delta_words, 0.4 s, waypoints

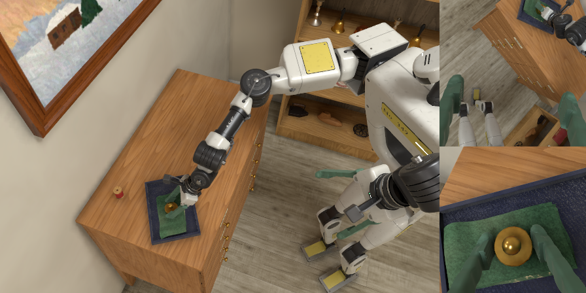R -182 1197 598, -54 84 -7, -12 0 99, 48. L 255 707 363, -33 89 31, -29 -41 86, 124. Camera 1242, 0 81 59, 100 0 0

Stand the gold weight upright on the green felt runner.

R down 6 tipaway 0 close 13 L up 1 tipaway 0
